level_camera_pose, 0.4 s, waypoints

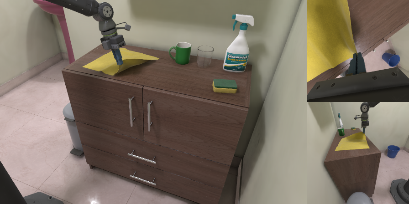R -155 455 935, 25 96 -10, 73 -25 -64, 2. Camera 1042, 0 59 81, 100 0 0
R461614484525596490573475436002

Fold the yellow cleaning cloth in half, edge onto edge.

R441607493533594487583465457000
